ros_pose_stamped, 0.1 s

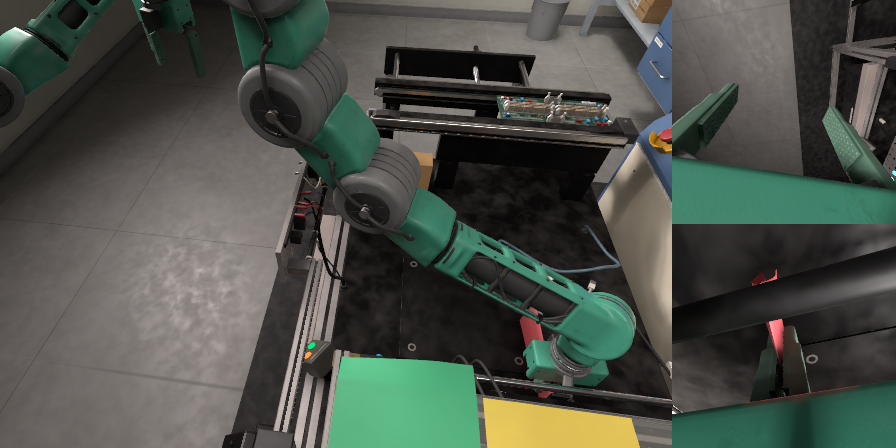R 67 -698 616, 0 0 -100, -37 93 0, 3. L 220 210 955, 2 -1 -100, -1 -100 0, 104. Base. Camera -380 -517 1411, 58 33 -74, 49 -87 0
right_pose: {position: {x: 0.0670, y: -0.6983, z: 0.6164}, orientation: {x: 0.189, y: -0.982, z: 0.000, w: 0.000}}
right_gripper: {position: 0.0031}
left_pose: {position: {x: 0.2199, y: 0.2104, z: 0.9545}, orientation: {x: 1.000, y: -0.005, z: 0.012, w: 0.003}}
left_gripper: {position: 0.1040}
base: {forward: 0.0000, left: 0.0000, turn_left: 0.000}

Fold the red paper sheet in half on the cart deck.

right_pose: {position: {x: 0.0670, y: -0.6983, z: 0.6194}, orientation: {x: 0.189, y: -0.982, z: -0.001, w: 0.000}}
right_gripper: {position: 0.0431}
left_pose: {position: {x: 0.2201, y: 0.2105, z: 0.9545}, orientation: {x: 1.000, y: -0.005, z: 0.012, w: 0.003}}
base: {forward: -0.0001, left: 0.0000, turn_left: 0.000}
